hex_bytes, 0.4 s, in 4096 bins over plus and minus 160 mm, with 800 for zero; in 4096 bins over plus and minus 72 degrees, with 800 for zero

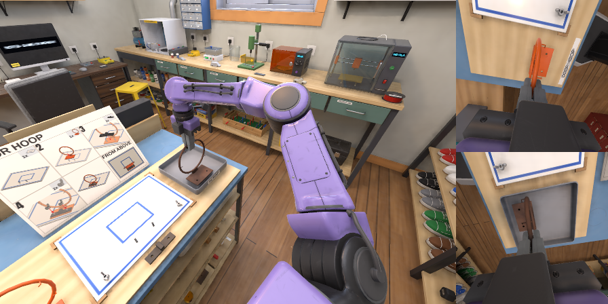R -147 425 547, 0 100 0, -83 0 56, 8. L -457 440 64, 0 100 0, 83 0 -56, 8. Base. Camera 605, 0 64 77, 100 0 0

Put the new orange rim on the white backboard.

7F980185D800800800FFD800800800800800800FFF800800800
